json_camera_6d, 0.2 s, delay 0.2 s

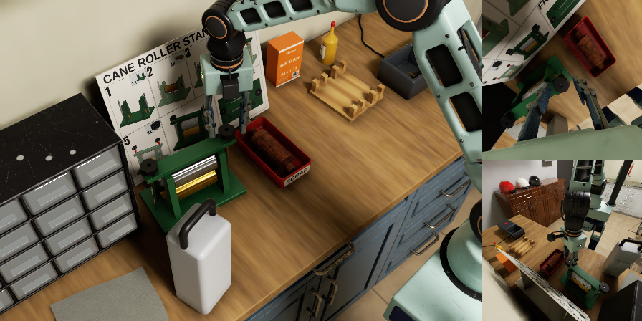R -30 -75 1186, -1 63 77, 98 -14 13, 55. Base. Camera 1876, 1 -63 -77
{"arm": {"position": [-0.030, -0.075, 1.186], "rotation": [-0.190, -0.761, 0.621, 0.982, -0.138, 0.130], "gripper": 0.055}, "base": [0.000, 0.000, 0.000]}

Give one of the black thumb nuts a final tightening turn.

{"arm": {"position": [-0.029, -0.089, 1.170], "rotation": [-0.190, -0.761, 0.621, 0.982, -0.139, 0.131], "gripper": 0.095}, "base": [0.000, 0.000, 0.000]}
